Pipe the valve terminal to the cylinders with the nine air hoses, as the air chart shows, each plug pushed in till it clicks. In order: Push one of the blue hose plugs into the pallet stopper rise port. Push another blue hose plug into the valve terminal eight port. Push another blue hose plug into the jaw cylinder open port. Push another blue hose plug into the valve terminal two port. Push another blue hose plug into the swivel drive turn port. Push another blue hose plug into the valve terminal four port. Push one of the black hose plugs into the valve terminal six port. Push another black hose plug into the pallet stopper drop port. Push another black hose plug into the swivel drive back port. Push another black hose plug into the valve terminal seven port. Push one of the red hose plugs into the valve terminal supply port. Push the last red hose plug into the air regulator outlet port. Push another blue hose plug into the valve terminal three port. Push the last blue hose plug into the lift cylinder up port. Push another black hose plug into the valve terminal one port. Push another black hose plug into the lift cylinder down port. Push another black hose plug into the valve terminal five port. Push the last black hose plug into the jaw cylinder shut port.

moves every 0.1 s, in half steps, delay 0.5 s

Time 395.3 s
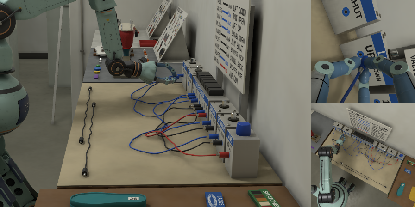C516 R521621774593527524535444425007t500487645i509505644m490507645e440523737

R510504504
hold
hold
hold
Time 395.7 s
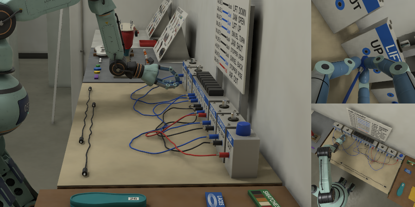C516 R525625775595530512526453416008t500487645i509505644m490507645e439527740

R502500501502502501500
R504500500501502503500
R506498502500500504500
R506496502500500504500
R504498500
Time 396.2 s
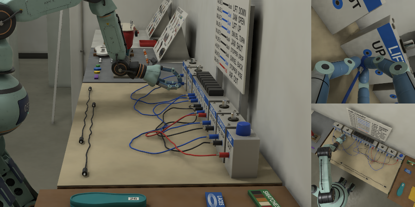C516 R526625775594531511525453416008t500487646i509505645m490507645e439528741

R506500502
R506502502
R506500502
R506500499
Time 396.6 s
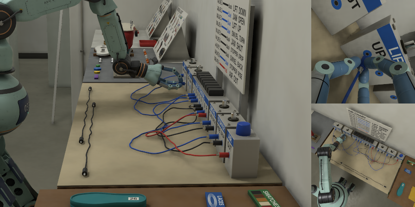C516 R527625776594533510526453415008t500487646i509505645m490507645e439528741

R507500500
R507500500t500516491i484492490m517486487
R507500500t500518490i482491488m520485485
Rt500520488i480489486m522484483
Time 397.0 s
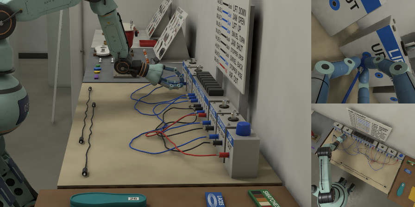C516 R529625776594534510526454415008t500487646i509505645m490507645e440528740

Rt500521487i479489484m523483481
hold
Ri479489485
hold
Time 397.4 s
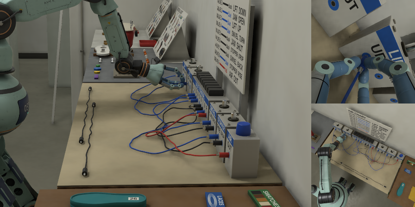C516 R529625776594534510526454415008t500487646i509505644m490507645e440528740

R507498500
R510498499
R513498499
R514500500
R514500500
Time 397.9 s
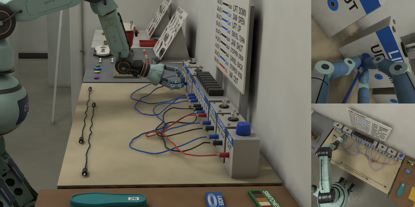C516 R529625776594534510526454415007t500487645i509505644m490507645e440528740

R514500500
hold
hold
hold
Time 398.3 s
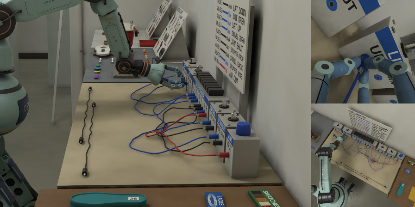C516 R530625776593534510526454415007t500487645i508505644m490507645e440528740

R506500499
R503500499
R498500499
R494500498
Rt499518489i483490488m521484484
Rt499519489i481489487m522483483
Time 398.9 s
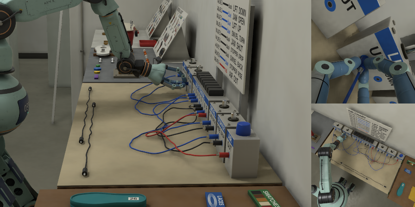C516 R531625776594534510526454415007t500487645i508505644m490507645e440529740

Rt499520487i479489485m523482481
hold
hold
R498500499t500511495i489494494m513490492
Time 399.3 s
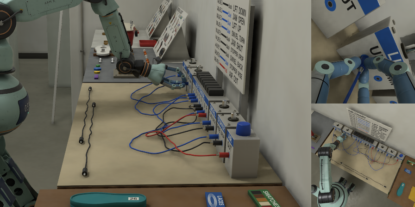C516 R531625776594534510526454415007t500487645i509505644m490507645e440528740

Rt500500501i500499500m501500500
R493498500t500498500i502501500m498501500
R481498500t500498500i502501500m498501500
R460494496t500499499m499500499
R446486488500504500500
R456466468502514501500t500499500i503502500m498501500
R478450448502526504500t500498501i504502501m497501501
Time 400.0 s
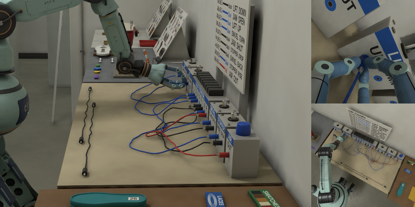C516 R530625776594534510526454415010t500486646i510505645m489508646e440528740

R491446435504532505500t500498501i504502501
R497450430504534505500t500497501i503502502m497501501
R495460421504536505500
R489472415501534506500
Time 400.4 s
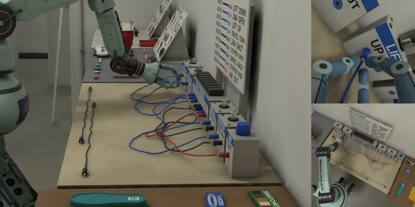C516 R521622774594534508524454415013t500484646i511506645m488508645e437521741

R486484413501530506500
R484494412502528504500
R481498410502528504500
R479500409502526504500
